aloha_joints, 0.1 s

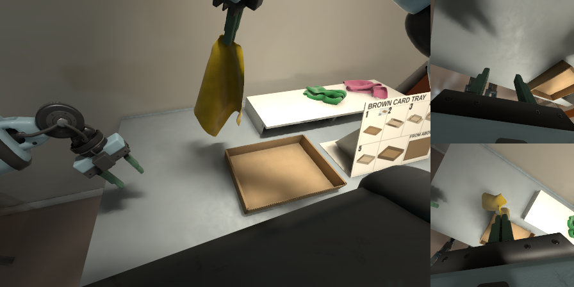R joints 141 33 -89 84 98 -95 12, 561 -183 461, 36 4 -93, 60 -77 20, 2. L joints 112 43 -97 103 -71 76 -104, 446 151 168, -21 -29 -93, 35 -91 20, 54. Torso joints 455. Base. Head -17 49. Camera 159 -23 568, 63 -19 -75, -30 -96 0
[1.957, 0.757, -1.696, 1.800, -1.233, 1.324, -1.822, 0.49, 2.454, 0.583, -1.547, 1.472, 1.714, -1.662, 0.215, 0.02, 0.455, 0.000, 0.000, 0.000, -0.300, 0.851]

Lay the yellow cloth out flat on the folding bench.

[1.921, 0.785, -1.666, 1.775, -1.157, 1.293, -1.797, 0.49, 2.444, 0.577, -1.534, 1.488, 1.722, -1.669, 0.131, 0.00, 0.455, 0.000, 0.000, 0.000, -0.300, 0.851]
